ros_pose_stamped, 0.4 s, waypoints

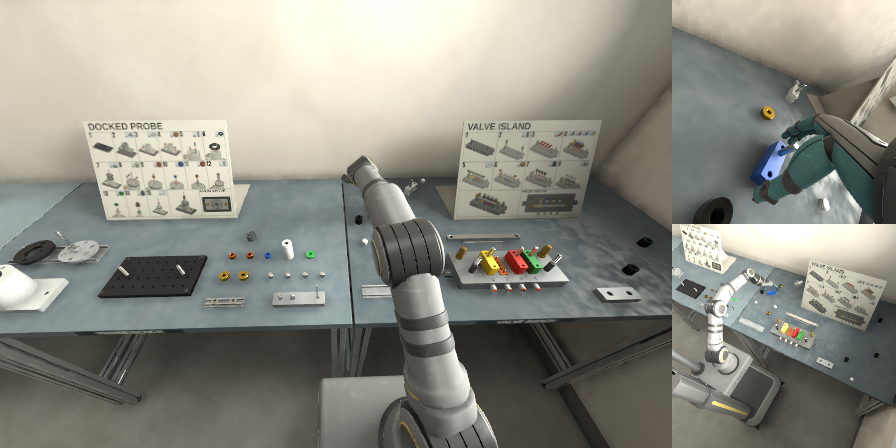R 620 -6 32, 0 0 -100, 57 -82 0, 72, tips 13 -3 105, 18 82 106, 4 81 105. Base. Camera 22 156 551, 72 -2 -70, -3 -100 0
pose: {position: {x: 0.6199, y: -0.0060, z: 0.0321}, orientation: {x: -0.955, y: -0.297, z: 0.002, w: 0.000}}
gripper: {position: 0.0717}
thumb: {thumb_x: 0.0129, thumb_y: -0.0028, thumb_z: 0.1046}
index: {index_x: 0.0177, index_y: 0.0815, index_z: 0.1057}
middle: {middle_x: 0.0036, middle_y: 0.0815, middle_z: 0.1054}
base: {forward: 0.0000, left: 0.0000, turn_left: 0.000}

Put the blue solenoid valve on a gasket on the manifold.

pose: {position: {x: 0.6199, y: -0.0060, z: 0.0241}, orientation: {x: -0.955, y: -0.297, z: 0.001, w: 0.000}}
gripper: {position: 0.0672}
thumb: {thumb_x: 0.0129, thumb_y: 0.0007, thumb_z: 0.1046}
index: {index_x: 0.0177, index_y: 0.0790, index_z: 0.1057}
middle: {middle_x: 0.0036, middle_y: 0.0775, middle_z: 0.1054}
base: {forward: -0.0001, left: 0.0004, turn_left: 0.000}
